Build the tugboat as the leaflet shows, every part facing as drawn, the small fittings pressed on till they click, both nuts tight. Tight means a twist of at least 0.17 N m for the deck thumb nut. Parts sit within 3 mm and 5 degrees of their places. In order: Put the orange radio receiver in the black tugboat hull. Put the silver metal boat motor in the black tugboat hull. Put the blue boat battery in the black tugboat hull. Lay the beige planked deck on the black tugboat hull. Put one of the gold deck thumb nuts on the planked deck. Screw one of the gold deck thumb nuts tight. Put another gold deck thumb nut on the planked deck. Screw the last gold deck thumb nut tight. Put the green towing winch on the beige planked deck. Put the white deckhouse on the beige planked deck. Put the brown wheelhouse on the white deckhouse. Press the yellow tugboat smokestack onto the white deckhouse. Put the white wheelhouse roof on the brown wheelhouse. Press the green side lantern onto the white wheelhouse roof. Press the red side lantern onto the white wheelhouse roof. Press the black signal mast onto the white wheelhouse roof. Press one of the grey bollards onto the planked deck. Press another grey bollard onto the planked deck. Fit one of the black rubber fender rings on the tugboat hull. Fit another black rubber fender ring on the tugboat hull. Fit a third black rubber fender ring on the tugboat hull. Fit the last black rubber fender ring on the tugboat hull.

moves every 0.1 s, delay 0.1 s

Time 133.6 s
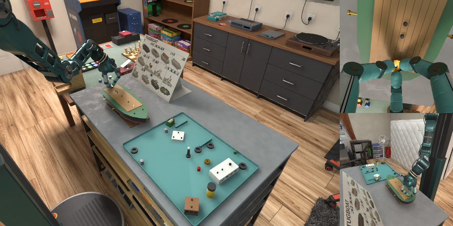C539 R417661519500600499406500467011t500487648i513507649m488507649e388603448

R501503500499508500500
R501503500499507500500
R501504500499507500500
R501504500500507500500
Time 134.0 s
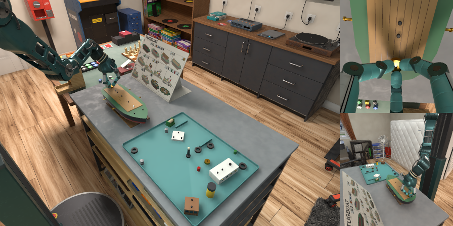C539 R417661519500600499403500476011t500487648i513507649m488507649e388602450

R501500501500498500500
hold
hold
hold
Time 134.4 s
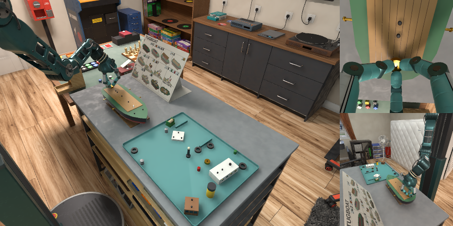C539 R416661519500600499403500476011t500487648i513507649m488507649e388602450

hold
Rt500510495i482489488m518490488
R501501501500500500500t500504498i489494494m511494494
Rt500494502i501500500m499501500
Rt500489504i508504503m492505503
Rt500488504i509505503m491505503
R500501500t500488504i510506503
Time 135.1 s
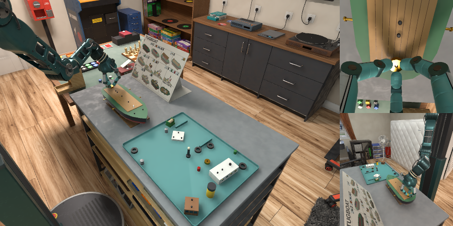C539 R417661519500600499403500476020t500481651i515509650m485509650e388601450

R500501500t500497501i505503501
R500503499i501501500
R500504499501500500500t500502500i499499500
R500503500
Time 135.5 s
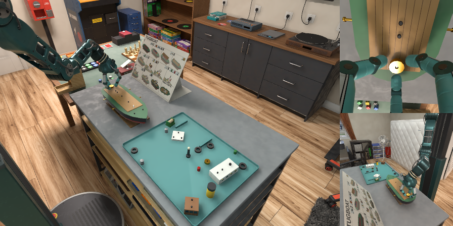C539 R417663519500600500403500476032t500475653i522513652m479512652e388602450

hold
hold
hold
R500500499
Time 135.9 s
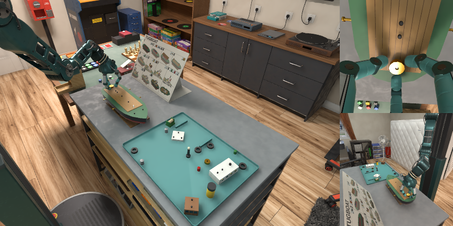C539 R417663519500600500403500476031t500476653i521512652m479512652e388602450

Rt500502500i499500500
R500500499500501500500t500505500i496498500m504498500
R500500499500502500500t500505500
Rt500505500i496498500
Rt500505500i496497500m504498500
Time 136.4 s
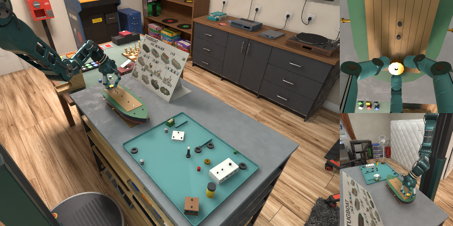C539 R417663519500600500403500477025t500480653i518511652m481511652e388602450

R500500500500503500500t500501500i496498500m504498500
R500500500500508500500t500503499i498499499m502499499
R500501500500511500500t500510495i488493494m512493494
R500501500500511500500t500518490i480489487m520488487
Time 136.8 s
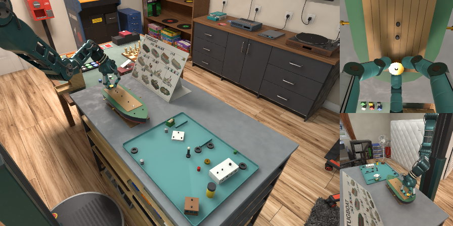C539 R417663519500600500401500483021t500481653i516509653m483510653e388601451

R500500500500511500500t500520489i477487485m523487485
R500500499500511500500t500520489i476486484m523486485
R499499499500511500500t500521489i475486483m524486484
R499499499499511500500
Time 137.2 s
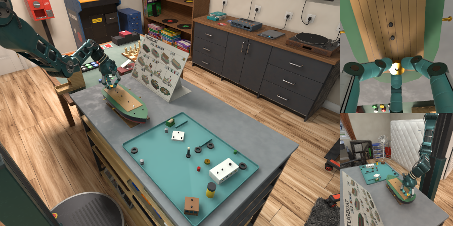C539 R417663519500600500400500499017t500484652i515509652m485509651e388599454

R499499499499510500500
R499499499500498500500
R499499499501494500500
hold
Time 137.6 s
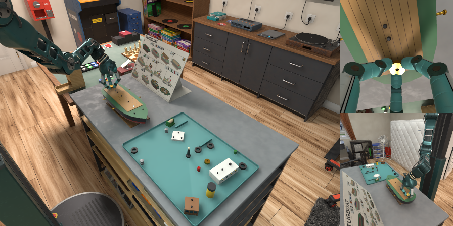C539 R417663519500600500400500507017t500484652i515509652m485509651e389598455

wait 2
Rt500514493i482489489m517490490
Rt500504498i494497497m505497497
Rt500499500i501500500m499500500
Rt500499500m499501500
Rt500499500i501501500m499501500
Rt500498500i502501500m499501500
R500500500t500493500i505503500m495503500
